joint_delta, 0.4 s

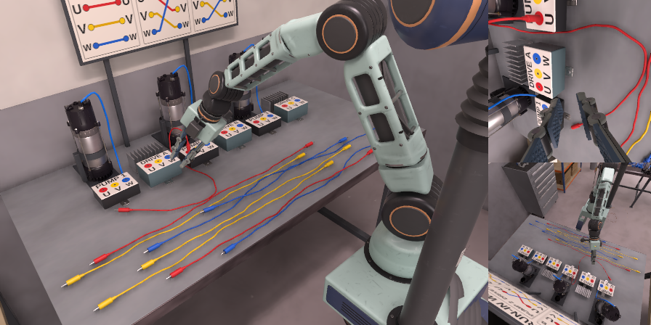R joints -22 21 -11 106 35 24 52, 617 186 129, 49 28 -82, -77 -30 -56, 25. Torso joints 244. Base. Camera -204 596 715, 65 -51 -56, -63 -77 -4

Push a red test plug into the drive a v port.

R534533545492653510591500 B500500500
